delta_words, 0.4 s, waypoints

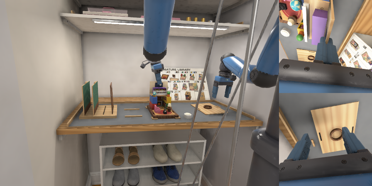R 514 208 895, -1 100 8, -99 0 -15, 76. L 134 142 964, 25 97 4, -13 0 99, 4. Base. Camera 328, 1 22 98, 100 -2 0

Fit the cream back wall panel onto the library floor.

R left 1 tipaway 0 close 1 L right 0 tipright 1 open 13 B500500500
